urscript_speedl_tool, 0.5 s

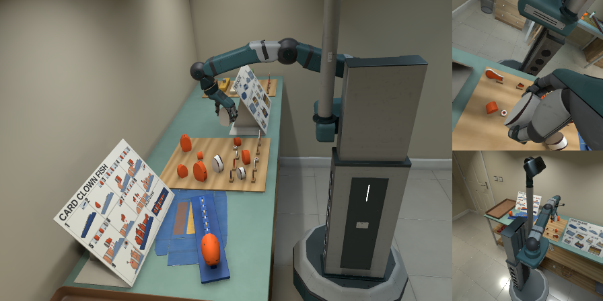R -60 626 1318, -9 95 28, 86 22 -46, 51, tips 15 13 125, 23 79 126, 6 79 126. Base. Camera 1637, -5 52 85, 100 9 0

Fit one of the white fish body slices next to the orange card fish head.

speedl(in_tool([0.000, 0.000, 0.000, 0.00, 0.00, 0.00]), a=5)
rq_move(158)
set_thumb([0.000, 0.000, 0.000])
set_index([0.000, 0.000, 0.000])
set_middle([0.000, 0.000, 0.000])
set_base([-0.282, 0.000, -0.003])
